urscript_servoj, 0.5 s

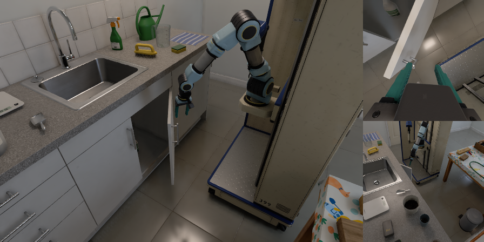R joints 15 27 -34 123 2 31 79, 441 -468 741, -14 -20 -97, -80 59 -1, 52. Torso joints 480. Camera 1297 87 1502, -66 -43 -62, -54 84 -1
servoj([0.2568, 0.4773, -0.5919, 2.1438, 0.0428, 0.5462, 1.3822])
rq_move(89)
set_torso([0.480])

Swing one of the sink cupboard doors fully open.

servoj([0.6762, 0.5304, -0.4973, 1.9227, 0.2979, 0.7484, 1.1583])
rq_move(65)
